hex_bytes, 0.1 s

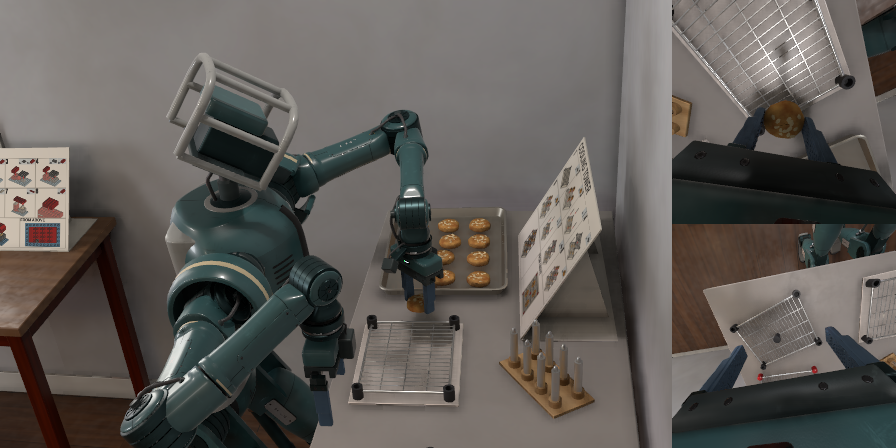R -107 893 1065, 0 100 0, 16 0 99, 110. L 57 1035 1497, 0 100 0, -59 -1 81, 52. Base. Camera 1127, -5 49 87, 99 11 0

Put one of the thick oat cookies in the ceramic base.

800800800800800800000895725801800800800896800800800
